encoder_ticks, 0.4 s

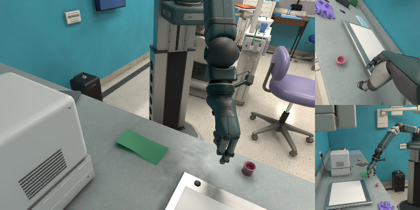R joints 16 69 62 13 0, 765 -189 73, -2 1 -100, 96 -28 -3, 31, tips 15 15 125, 15 79 126, 6 44 74. Torso joints 802. Camera 1051 -454 450, -78 25 -58, 28 96 4
2233,2836,2755,2198,2051,31,15,15,125,15,79,126,6,44,74,802

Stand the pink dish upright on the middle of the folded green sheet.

2164,2877,2695,2200,2050,31,15,15,124,15,79,126,6,44,74,802
